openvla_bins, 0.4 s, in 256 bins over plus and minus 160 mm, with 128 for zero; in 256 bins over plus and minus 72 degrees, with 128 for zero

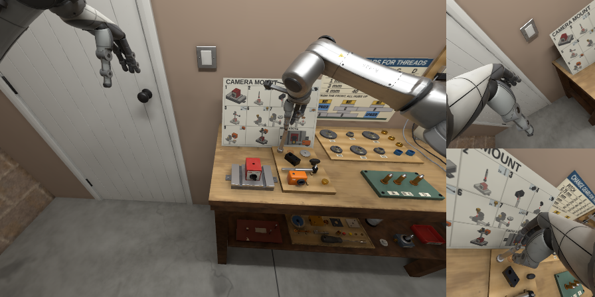R 248 -97 635, 0 77 64, 55 -54 64, 29, tips 15 28 134, 26 73 136, 6 74 135, -11 43 71. L -262 -195 436, 0 77 64, -5 64 -77, 104, tips 9 10 133, 25 -112 135, 7 -113 135, -11 -113 131. Base. Camera 484, 0 -77 -64

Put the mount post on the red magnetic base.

128 146 144 128 128 128 49 129 133 128 128 122 128 128 124 128 128 128 128 128 128 128 128 128 128 255 128 128 128 128 128 128 128 128 128 128 128 128 128 128 128
